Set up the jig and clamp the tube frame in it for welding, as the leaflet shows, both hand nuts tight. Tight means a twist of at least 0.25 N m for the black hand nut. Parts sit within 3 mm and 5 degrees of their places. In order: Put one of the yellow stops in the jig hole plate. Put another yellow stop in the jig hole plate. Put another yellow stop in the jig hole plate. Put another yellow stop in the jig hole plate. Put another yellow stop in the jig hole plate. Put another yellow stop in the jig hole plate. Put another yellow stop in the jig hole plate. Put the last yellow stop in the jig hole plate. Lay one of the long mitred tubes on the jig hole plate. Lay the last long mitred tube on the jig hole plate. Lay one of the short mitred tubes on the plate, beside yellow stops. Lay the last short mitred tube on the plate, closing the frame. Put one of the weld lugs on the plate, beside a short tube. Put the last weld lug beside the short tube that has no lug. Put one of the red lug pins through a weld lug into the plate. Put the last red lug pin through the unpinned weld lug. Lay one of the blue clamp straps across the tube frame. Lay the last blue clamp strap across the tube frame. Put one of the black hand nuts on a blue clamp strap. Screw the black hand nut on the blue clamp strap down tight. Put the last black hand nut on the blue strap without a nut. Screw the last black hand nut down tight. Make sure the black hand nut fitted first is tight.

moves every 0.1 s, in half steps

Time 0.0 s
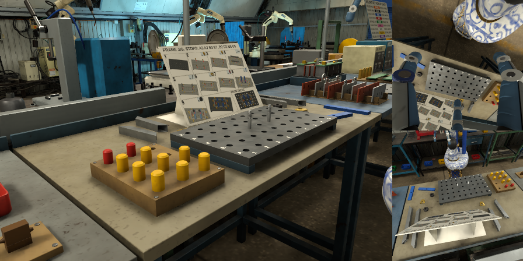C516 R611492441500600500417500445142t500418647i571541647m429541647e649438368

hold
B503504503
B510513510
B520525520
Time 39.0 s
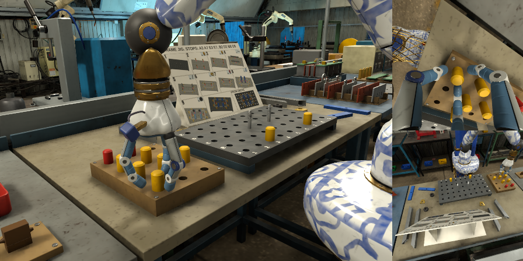C516 R483563378501600500431501572043t500470646i525515646m474515646e549453388

hold
Rt500505500m504498500
Rt500505500i496498500m504498500
Rt500505500i497498500m504498500
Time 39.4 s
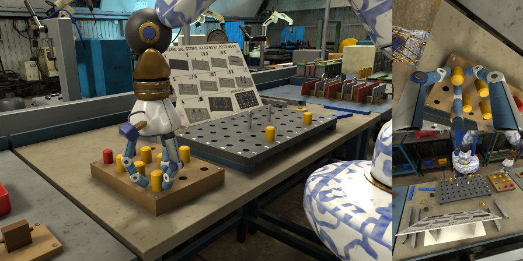C516 R483563378501600500431501572032t500477647i521512646m479512646e549453388

Rt500505500i497498500m504498500
Rt500505500i496498500m504498500
Rt500499500i496498500m504498500
Rt500499500i496498500m504497500
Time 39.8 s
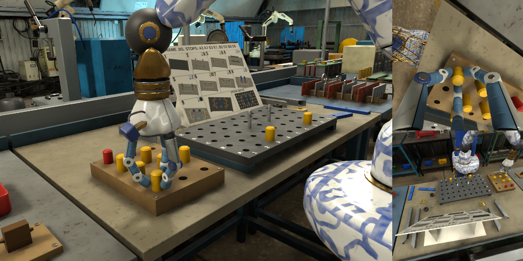C516 R483563378501600500431501572024t500480647i517510647m484510646e549453388

Ri501500500m504497500
Ri501500500m504497500
Rm502499500
Rt500506498i492495497m506496497
Rt500511495i486492493m512493493
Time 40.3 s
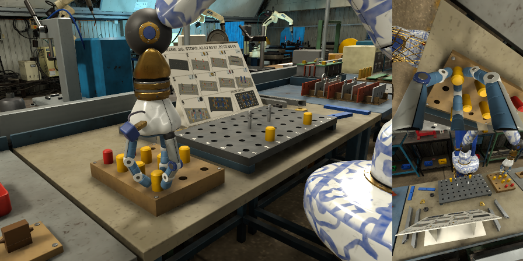C516 R483563378501600500431501572020t500481647i516509646m487508646e549453388

Rt500512495i485492493m513492492
R500492500t500514494i483490491m516491490
R500482500t500514493i483489490m517490489
R501470499
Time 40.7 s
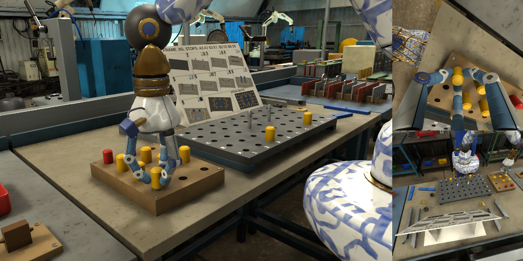C516 R483561378500600500431500572018t500482646i515509646m488507646e549452388

R501460499
R499448499t500516492i481487488m519489488
R500440500t500518491i478486486m521488486
R506438514t500520489i476485483m523487483
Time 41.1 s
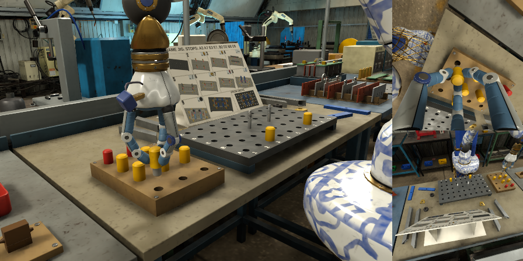C516 R483550378500600500431500572017t500482646i515509646m488507645e554450387

R513442533
R520460564
R525482588m522487484
R527496601
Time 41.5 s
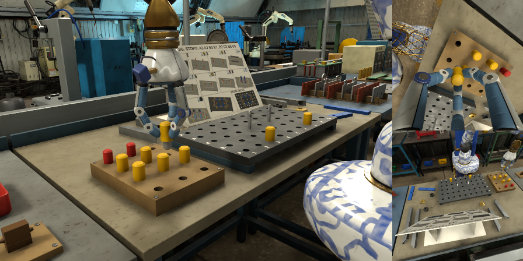C516 R487543392500600499431500572017t500482646i515509646m488507645e560446390

R529498605
R531500602
R533500603
R531498605
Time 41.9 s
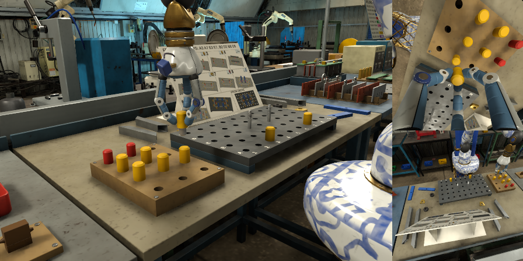C516 R494543414500600499431501572017t500482646i515509646m488507645e564445395

R531496605
R531498605
R531500602
R530502601e506510541
